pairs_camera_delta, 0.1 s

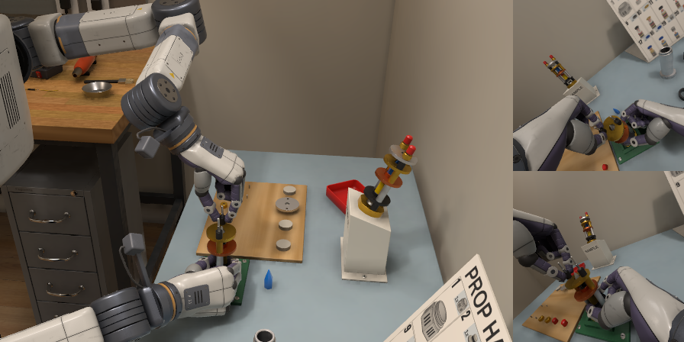R -60 160 949, 15 -15 98, 99 -4 -16, 7, tips 22 31 124, 17 63 125, 6 43 72, -10 40 64, -21 39 58. L -57 74 929, 2 87 50, -99 -4 10, 0, tips 15 -36 124, 16 -57 126, 7 -44 66, -10 -41 58, -21 -40 53. Base. Camera 1475, 1 -87 -50

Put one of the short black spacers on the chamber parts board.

R: position x=-1 y=+11 z=+7 rotation rx=-0.9 ry=-0.7 rz=+0.8 grip=+1 thumb thumb_x=-7 thumb_y=-1 thumb_z=+0 index index_x=-2 index_y=+0 index_z=+0 middle middle_x=+0 middle_y=+0 middle_z=+0 ring ring_x=+0 ring_y=+0 ring_z=+0 little little_x=+0 little_y=+0 little_z=-1 | L: position x=+2 y=-10 z=-6 rotation rx=+0.0 ry=-0.1 rz=+0.1 thumb thumb_x=+1 thumb_y=-11 thumb_z=-4 index index_x=+2 index_y=+11 index_z=-4 middle middle_x=+0 middle_y=+0 middle_z=-2 ring ring_x=-1 ring_y=-1 ring_z=-1 little little_x=+0 little_y=-1 little_z=-1 | base forward=+0 left=+0 turn_left=+0.0
